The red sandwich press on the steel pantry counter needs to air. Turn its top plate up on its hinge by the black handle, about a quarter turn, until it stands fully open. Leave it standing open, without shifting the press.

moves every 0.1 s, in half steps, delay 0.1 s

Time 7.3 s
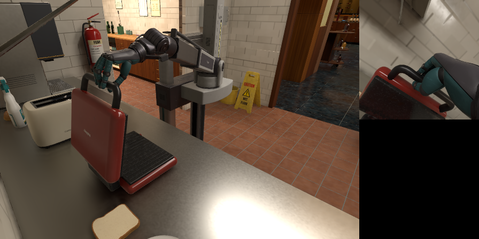C528 R445548392459581459443442442011t515534622i521561623m504559623r488563619l472563608e490532455

R447490440489500509500
R455496447492500509500
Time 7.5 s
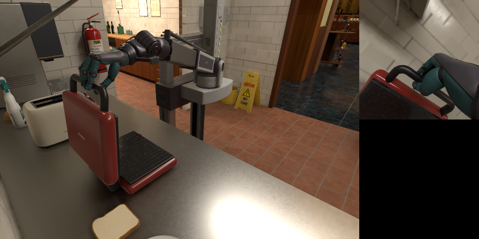C528 R438547385457578455445438444011t515534622i521561623m504559623r488562619l472563608e484532449

R462498453493500508500l501496500
R467502460492500506500
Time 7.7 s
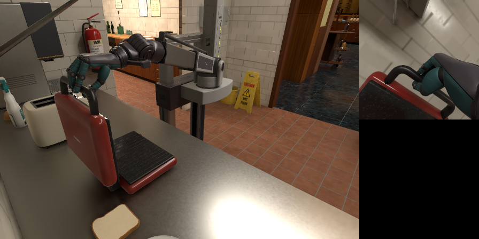C528 R433547380455576454447435445010t515534622i521561623m504559623r488562619l472562608e480534443

R472502466494500505500
R480502472495500504500
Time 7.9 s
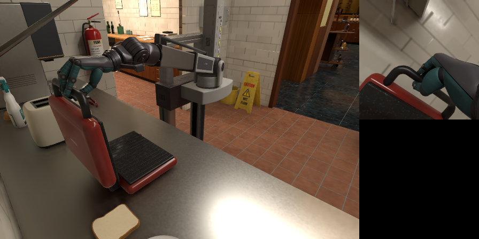C528 R429548375453574452448433447010t515534622i521561622m504558623r488562619l472561608e476535439

R487502480
R492500486497500503500
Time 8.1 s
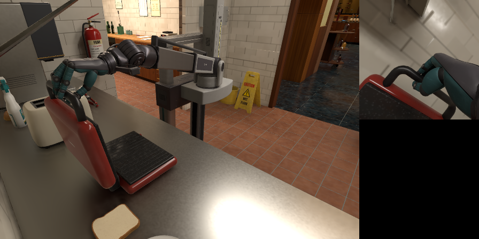C528 R426548373453573451449432447010t515534622i521561622m504558623r488562619l472561608e473536436

R498498491
R503496497498502501500
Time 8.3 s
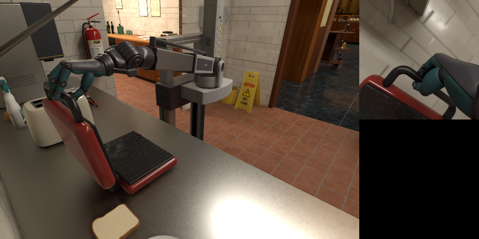C528 R425549371452573451449431448010t515534622i521561622m504558623r488562619l472561608e472537435

hold
hold
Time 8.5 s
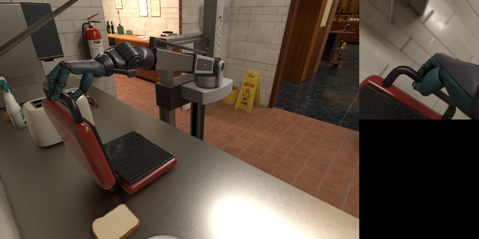C528 R425549371452572451449431448010t515534622i521561622m504558623r488562619l472561608e472538435

R504498499t501510497i500498500m500499499l501498500
Rt500503499i500499500l500499500
Rt500499500i500501500m500501500l500501500
Rr500501500
Rt500499500i500501500m500501500r500502500l500502500
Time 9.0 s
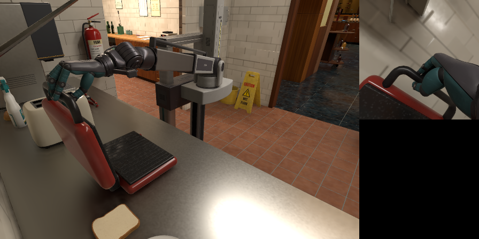C528 R425549371452572451449431449013t515532623i521562623m504559623r488562619l472562608e472538434

Ri500501500m500501500l500502500
Rt500497500i500503501m500503500r500504500l500504500
Rt500494499i500507500m500509500r500507500l501506500
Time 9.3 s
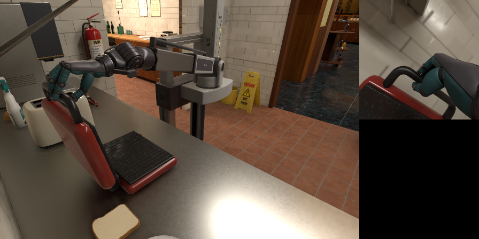C528 R425549371452572451449431449015t515532623i521563623m504560623r488564619l472564608e472538434

Rt500492499i500514500m500512499r500510500l501508500
Ri500508500m500511500l500508500
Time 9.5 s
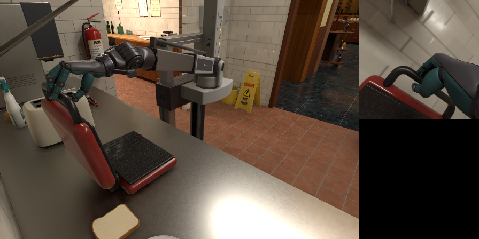C528 R425549371452572451449431449023t515528622i521567623m504565623r488569619l473568608e472538434

Rt500496500i500503499m500505500r499504500
Rr499500500
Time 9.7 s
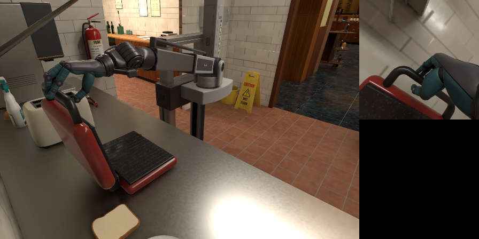C528 R425549371452572451449431449034t515524622i521574624m504573623r488574619l473573608e472538434

R506498501m500499500
R511490507t500496500i500503500m500503500r500503500l500504499
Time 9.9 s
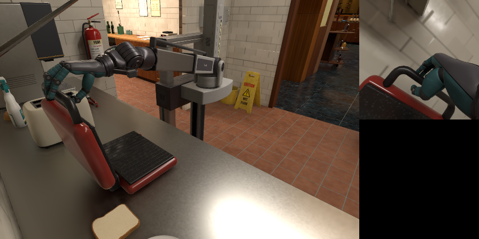C528 R425549371451572451449431449035t515523622i521572623m504573623r487574619l472574608e472538434

R517478515t500495500i500505500m500505500r500505500l500506499
R529464526r500504500
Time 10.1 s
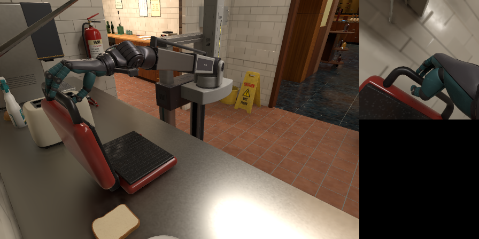C528 R426548372451572451449431449038t515521622i521574623m504574623r487575619l472576607e473537435

R543454537
R554458551
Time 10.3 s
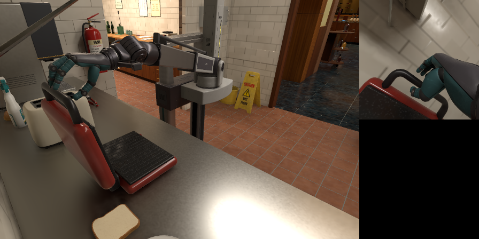C528 R429543375452572451449431449043t515518622i521577623m504577623r487578619l472580607e475534437

R563466562
R568474568
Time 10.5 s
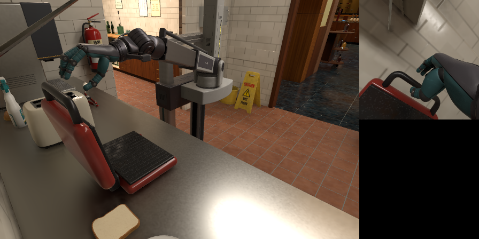C528 R435539382451572451449431449044t515518622i521577623m504578623r487578619l472580607e480531443

R569482570
R559490558
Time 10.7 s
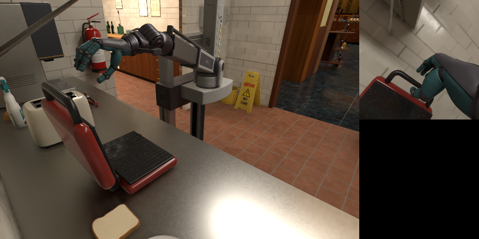C528 R443537389451572450449431449044t515518622i521577623m504578623r487578619l472580607e487529450

R544496542
R525498521
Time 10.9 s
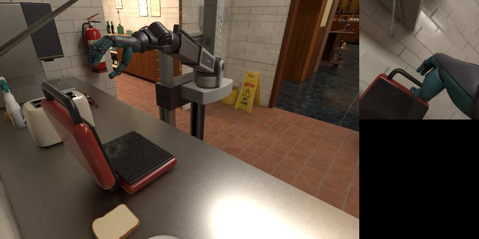C528 R448536395451572450449431449044t515518622i521577623m504578623r487578619l472580607e493528457

hold
hold
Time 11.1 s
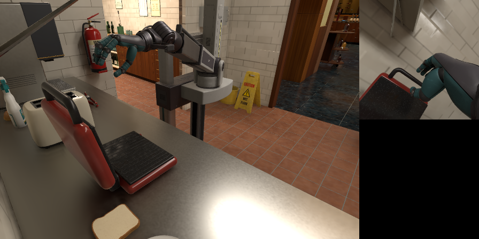C528 R450536397451572451449431449044t515518622i521577623m504578623r487578619l472580607e495528460

hold
hold
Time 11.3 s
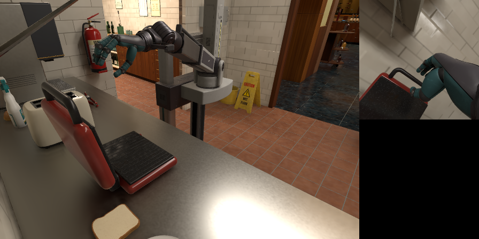C528 R450536397451572451449431449044t515518622i521577623m504578623r487578619l472580607e495528460

hold
hold
